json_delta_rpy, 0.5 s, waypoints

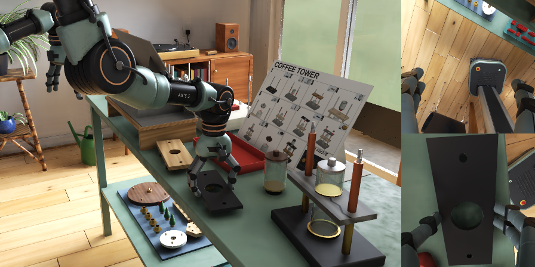R 423 -329 30, -1 0 -100, -83 56 1, 74, tips 0 -47 146, 12 44 147, -12 44 147. L 390 239 193, 0 0 -100, 0 -100 0, 126, tips 0 75 145, 12 -74 147, -12 -74 147. Base. Camera -308 -890 525, 72 59 -36, 63 -77 0

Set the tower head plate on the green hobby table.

{"right": {"position": {"x": -0.1, "y": -1.2, "z": -5.2}, "rotation": {"roll": 0.0, "pitch": -0.1, "yaw": 0.0}, "grip": 0.64, "thumb": {"thumb_x": 0.0, "thumb_y": -4.6, "thumb_z": -0.1}, "index": {"index_x": 0.0, "index_y": 3.9, "index_z": 0.1}, "middle": {"middle_x": 0.0, "middle_y": 3.9, "middle_z": 0.1}}, "left": {"position": {"x": -0.2, "y": 0.3, "z": 0.0}, "rotation": {"roll": 0.1, "pitch": 0.1, "yaw": 0.0}}}
